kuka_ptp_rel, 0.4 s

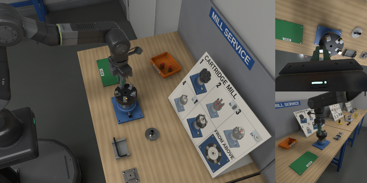R joints -4 36 68 0 76 -12, 614 -32 160, -1 -1 -100, 28 -96 0, 12. Torso joints 424. Camera 462 -712 1025, 19 56 -80, 95 -32 0

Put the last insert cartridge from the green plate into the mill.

PTP_REL {A1 0.02, A2 0.64, A3 0.70, A4 0.08, A5 -1.21, A6 -0.02}
GRIP(0.0)
